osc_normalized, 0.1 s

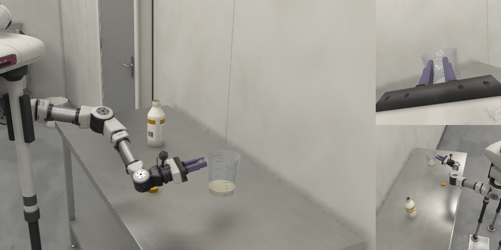R 291 -775 198, 52 -82 23, -84 -54 0, 22. Camera -1137 -1161 899, 89 28 -35, 31 -95 3

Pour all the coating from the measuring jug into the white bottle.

[0.025, 0.028, 0.010, 0.005, 0.002, 0.005, 1.00]
